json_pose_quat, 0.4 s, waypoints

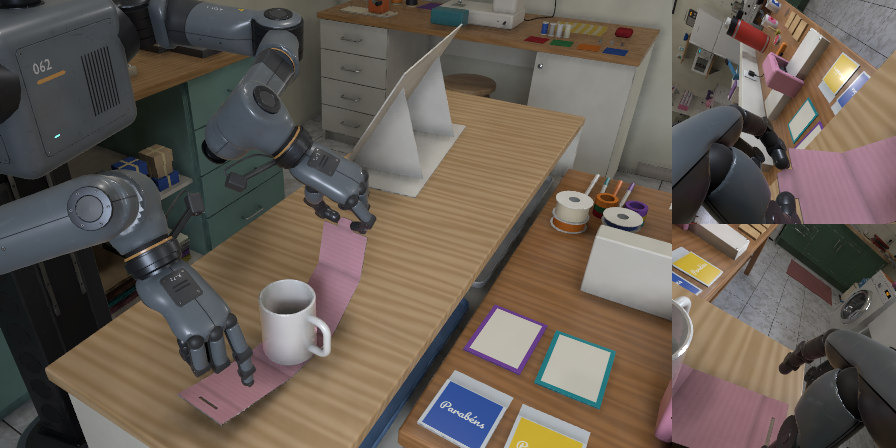R 537 -306 92, 0 2 -100, 92 -38 -1, 59, tips 17 -6 124, 28 97 125, 6 44 75, -13 40 67. L 616 -29 143, 11 38 -92, -99 11 -7, 11, tips 17 -27 108, 26 -64 109, 6 -44 66, -13 -42 59. Camera 855 -726 616, -29 79 -54, 94 35 0
{"right": {"position": [0.537, -0.306, 0.092], "rotation": [0.010, -0.832, -0.555, -0.006], "gripper": 0.059, "thumb": [0.017, -0.006, 0.124], "index": [0.028, 0.097, 0.125], "middle": [0.006, 0.044, 0.075], "ring": [-0.013, 0.040, 0.067]}, "left": {"position": [0.616, -0.029, 0.143], "rotation": [0.171, -0.659, 0.725, 0.105], "gripper": 0.011, "thumb": [0.017, -0.027, 0.108], "index": [0.026, -0.064, 0.109], "middle": [0.006, -0.044, 0.066], "ring": [-0.013, -0.042, 0.059]}}

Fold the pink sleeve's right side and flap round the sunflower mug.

{"right": {"position": [0.519, -0.344, 0.062], "rotation": [0.115, -0.828, -0.535, -0.125], "gripper": 0.034, "thumb": [0.017, 0.012, 0.111], "index": [0.026, 0.078, 0.109], "middle": [0.006, 0.044, 0.074], "ring": [-0.013, 0.040, 0.066]}, "left": {"position": [0.617, -0.031, 0.149], "rotation": [0.168, -0.660, 0.725, 0.102], "gripper": 0.020, "thumb": [0.017, -0.020, 0.108], "index": [0.026, -0.072, 0.109], "middle": [0.006, -0.044, 0.070], "ring": [-0.013, -0.041, 0.063]}}
